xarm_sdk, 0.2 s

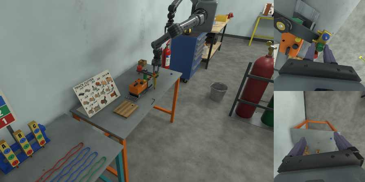R 362 -300 424, 0 0 -100, -100 0 0, 94. L 365 385 235, 2 3 -100, -100 -7 -2, 31. Base. Camera 48 1927 1079, 26 -78 -57, -95 -31 -1
right.set_servo_cartesian([361.6, -300.0, 424.1, -179.9, 0.0, -90.1])
right.set_gripper_position(850)
left.set_servo_cartesian([364.7, 384.5, 235.3, -178.8, 1.6, -85.8])
left.set_gripper_position(276)
base.move(0.0, 0.0, 0.0)

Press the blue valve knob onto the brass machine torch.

right.set_servo_cartesian([361.5, -299.8, 424.2, -179.9, 0.0, -90.1])
left.set_servo_cartesian([364.4, 384.4, 236.2, -178.8, 1.7, -85.8])
left.set_gripper_position(340)
base.move(0.1, 0.0, 0.0)
